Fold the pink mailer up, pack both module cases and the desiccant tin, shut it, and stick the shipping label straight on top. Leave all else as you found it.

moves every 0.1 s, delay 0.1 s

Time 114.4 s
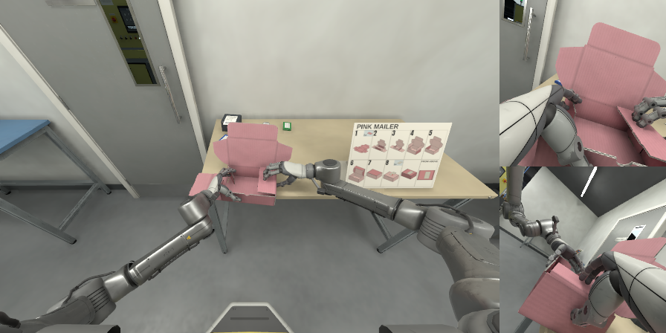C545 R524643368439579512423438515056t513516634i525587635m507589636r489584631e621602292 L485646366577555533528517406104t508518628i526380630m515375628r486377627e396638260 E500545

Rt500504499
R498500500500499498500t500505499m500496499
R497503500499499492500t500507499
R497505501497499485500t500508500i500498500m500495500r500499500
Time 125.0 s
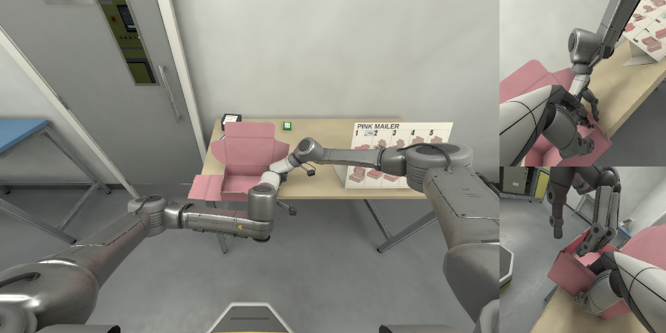C545 R528654370495600500400495497003t518544632i525564634m507563634r489562630e608572317 L522637350508595530475531408043t514479634i525420635m506420635r489419631e424614310 E500545

Rt492525488
Rt492525488 L499500500
Rt492525488 L497505499500503500500
Rt492525488 L494510498500505500500
Rt492525488 L494513498500504500500
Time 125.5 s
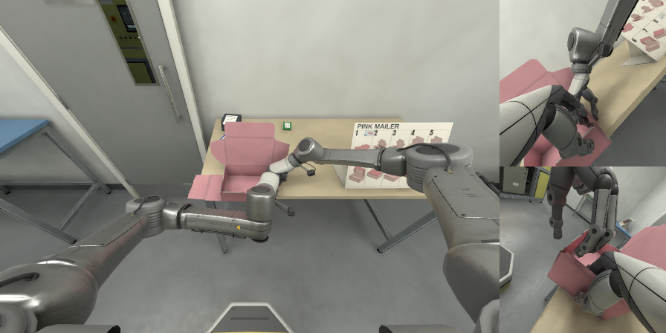C545 R528654370495600500400495497003t518544632i525564634m507563634r489562630e608572317 L521639350509595529472531409043t514479634i525419635m506420635r489419631e422614309 E500545

Rt492525488 L496512499
Rt492525488m500493498 L498510499
Rt491522490i498490497m500494498 L499509500499500501500
R499501499500501500500t491518492i499492497m500495498 Li500502501
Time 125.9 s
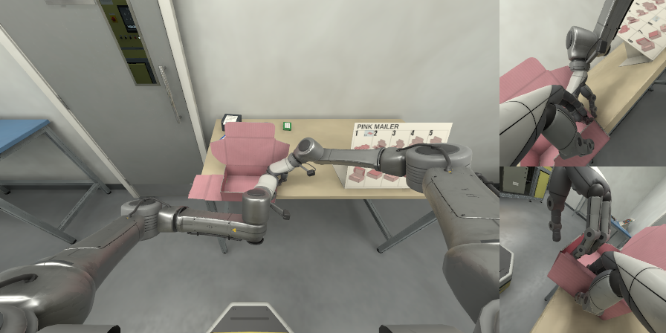C545 R528655371495600500400495497004t518543632i525564634m507563635r489562630e608572318 L521640350511594531471533410044t514479634i525418635m506420635r489419631e420616309 E500545

Rt495513495i499494498m500496498r500499500 L499507500
R499500498500502500500t497505498i500498499m500499499 L499501500i500502501
Rt500501500i500501500m500501500r500501500 L499495501i500503501e502493506
R499501498500502500500t500500499 L500488501e503491508
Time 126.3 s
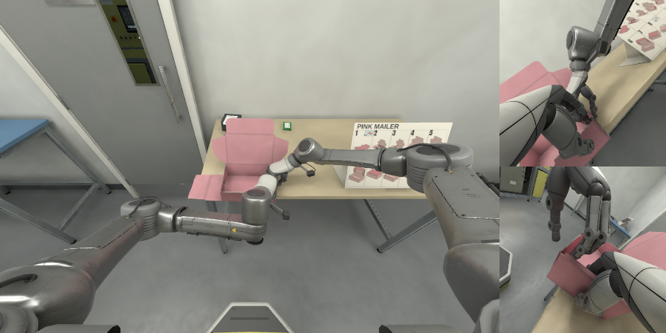C545 R528655370495600500400495499006t517542633i525564634m507564635r489563630e609572317 L520640350510595530471532410044t514479634i525419636m506420635r489419631e420615309 E500545

Ri500501500 L498482498e501491507
R498499497500502500500t500500499i500501500m500501500r500501500 L483481492i500499499e487492502
R498496497500502499500t500498500i500503500m500503500r500503500 L464481488e468492496
R497479498500501496500t499492501i500507500m500507500r500506500 L452484487501501500500e454491490
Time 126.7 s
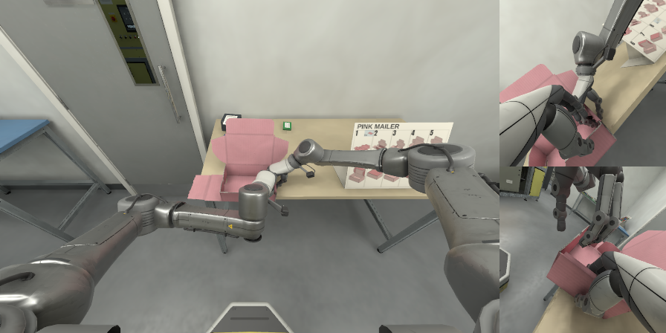C545 R527655369495600500400495502011t517540632i525567635m507566635r489565630e609571316 L514633347510595529471531410043t514479634i525420635m506419635r489419631e414612309 E500545

R497459498500500494500t498487502i500511501m499510500r500511500 L449486489501503499500e447488486
R505450496500502495500t498487502i500511501m499509500r500508501 L448491494502507499500e437482479
R514459492500503498500t498491501i499508500r500504501 L448494499503511498500e429476471
R515481493500503500500t499497500i499502500m500499500r500500501 L448496503505513498500e426470464
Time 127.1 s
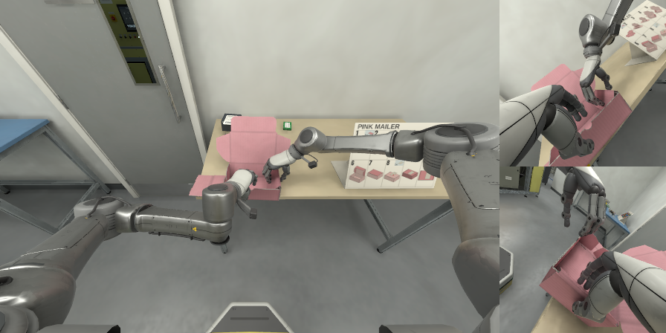C545 R531637368501600500400501505038t514524634i525580635m506577635r489575631e613556316 L491629346515594532461535415044t514479634i525419635m506419635r489419631e390605301 E500545

R509503496t500502500i500497500m500497500r500499500 L447498505505514497500e429465458
R504516498t501503500i501495500 L447499506505515497500e436462454
R503520499i501493500m500498500 L446500507505515496500e444461452
R504519498t500502500i500492500m500498501 L447500507505515496500
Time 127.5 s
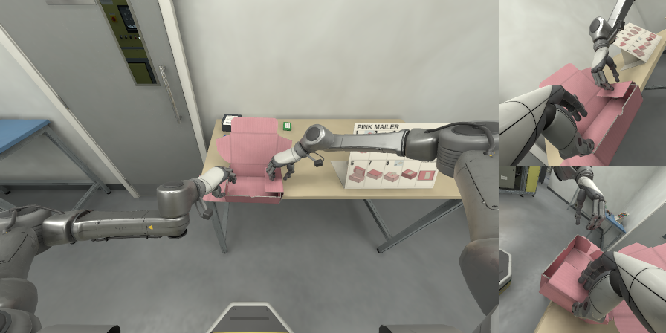C545 R532638369498600501400498506034t515527634i525580635m507574634r489574631e616557316 L471628349526590535447543427044t514479634i525419635m506419635r489419631e365590284 E500545

R504516498i500492500 L450500508504514497500
R498504500501500498500i500492500 L468500506503510498500
R488491502504501498500i500492500m500500502 L487500503
R470489505510503500500i500496500m500502501
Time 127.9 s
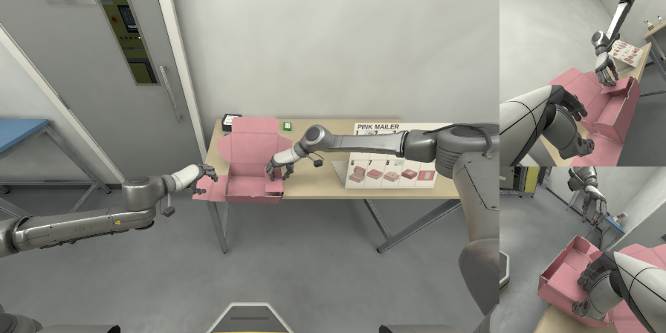C545 R529637369498600502400498506030t515527635i525573636m507573636r489574631e615556316 L459627350532588534440547436044t514479634i525419635m506419635r489419631e355581272 E500545

R454493507514504502500t500504499i500499499m500500499
R452510504516503502500t500500499i500502500m500501500
R459526503516502501500t500499500i500502500m500501500
R473543501515501501500
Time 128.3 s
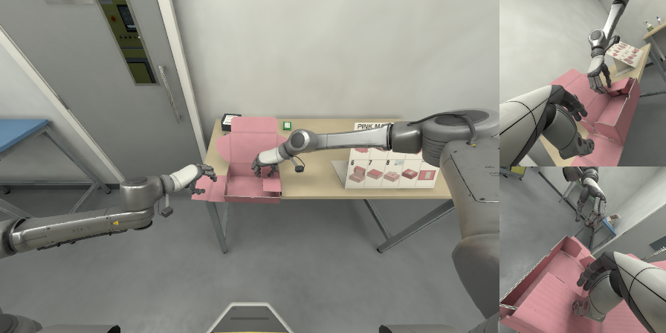C545 R512639373497597523401494510028t515529633i525573635m507574635r489574631e605553323 L459627350532588535440547436044t514479634i525419635m506419635r489419631e354581271 E500545

R485555498512500500500
R495562496507500500500
R500502505498500502500t499495503
Rt499494504
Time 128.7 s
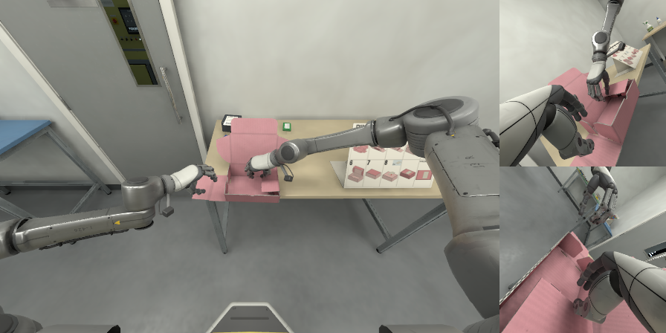C545 R509640375499595531401496511027t515531633i525573635m507574635r489574631e599549326 L459628351532588534440547435044t514479634i525419635m506419635r489419631e355582272 E500545

R499502504t498491503
Rt499493502
L501496495
R502502497t499493501
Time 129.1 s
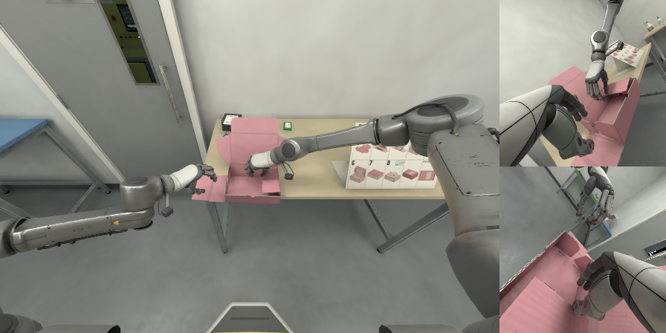C545 R508640375498595531401494511029t515529635i525573635m507574635r489574631e601549325 L459627350532588535440547435044t514479634i525419635m506419635r489419631e354581271 E500545

hold
Rt499494500
Rt499496500i500499500m500498500r500498500 L503500499t500502500i500498500m500498500r500498500
R502502499496499501500 L515502495500495500500t499504500i500496500m500496500r500496500
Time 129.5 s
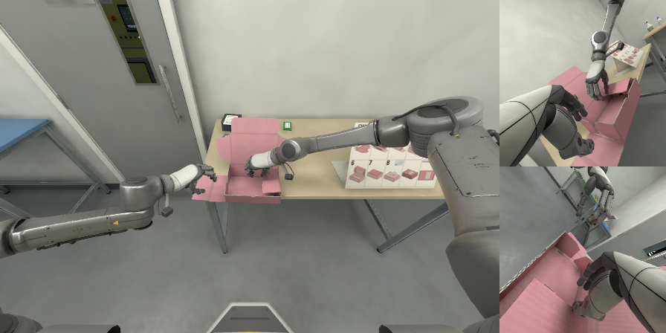C545 R508640374497595531401494511030t515528634i525573635m507574635r489574631e601550324 L459627350532588534440547435044t514480634i525419635m506419635r489418631e355581271 E500545

R502502500492499502500r500499500 L530504490500489500500t500501500i500499500m500498500r500499500
R503501500490498503500 L540505487500485500500t499503500i500497500m500497500r500497500
R503501500489498503500t500498501 L542504487500484501500t500501500i500499500m500499500r500499500
R503501500489498503500 L541504486500484501500t499505500i500495500m500496500r500495500e545550524
